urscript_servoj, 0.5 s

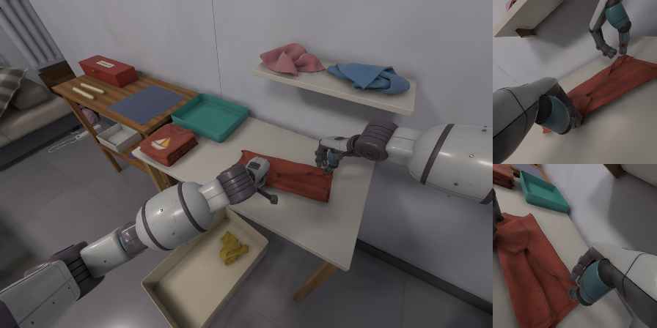R joints 106 50 -99 102 53 -44 44, 769 -161 808, 0 0 -100, 91 42 0, 15, tips 21 40 153, 30 76 155, 6 76 154. L joints 50 33 -46 119 4 -74 49, 673 63 772, 22 -3 -97, -97 12 -22, 0, tips 20 -53 153, 30 -63 155, 4 -57 153. Torso joints 430. Base. Head 12 48. Camera 216 16 1381, 66 14 -74, 21 -98 0
servoj([1.8570, 0.8688, -1.7325, 1.7879, 0.9259, -0.7708, 0.7626]) # right
rq_move(223) # right
set_thumb([0.021, 0.040, 0.153]) # right
set_index([0.030, 0.076, 0.155]) # right
set_middle([0.006, 0.076, 0.154]) # right
servoj([0.8775, 0.5688, -0.8002, 2.0849, 0.0625, -1.2841, 0.8497]) # left
rq_move(255) # left
set_thumb([0.020, -0.053, 0.153]) # left
set_index([0.030, -0.063, 0.155]) # left
set_middle([0.004, -0.057, 0.153]) # left
set_torso([0.430])
set_base([0.000, 0.000, 0.0000])
set_head([0.2089, 0.8372])

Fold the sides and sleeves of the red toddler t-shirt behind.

set_thumb([0.021, 0.041, 0.153]) # right
set_index([0.030, 0.075, 0.154]) # right
set_middle([0.005, 0.076, 0.154]) # right
servoj([0.9040, 0.5654, -0.7859, 2.0851, 0.0940, -1.3035, 0.8325]) # left
set_thumb([0.021, -0.052, 0.154]) # left
set_index([0.030, -0.064, 0.155]) # left
set_middle([0.006, -0.064, 0.155]) # left
set_base([0.000, 0.000, -0.0002])
set_head([0.2091, 0.8384])
